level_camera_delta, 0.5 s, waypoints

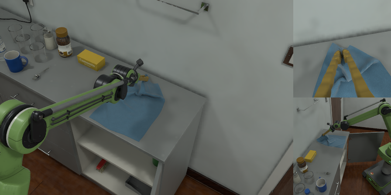R 20 1002 1098, 37 66 65, 87 -1 -49, 2. Camera 1893, 2 72 69, 100 -3 0

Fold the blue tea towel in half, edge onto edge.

R453497417513500492503
